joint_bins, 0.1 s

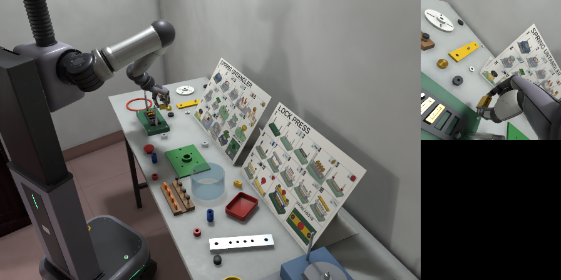R joints 114 29 37 125 55 73 -38, 432 -126 105, 1 -1 -100, 79 -62 1, 14, tips 13 20 105, 12 55 105, 6 38 52, -9 36 47. Torso joints 810. Base. Camera -580 -1142 887, 66 49 -57, 59 -81 -2

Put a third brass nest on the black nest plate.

119 122 128 124 122 129 132 2 128 128 128 128 128 128 128 128 128 128 128 128 128 128 128 128
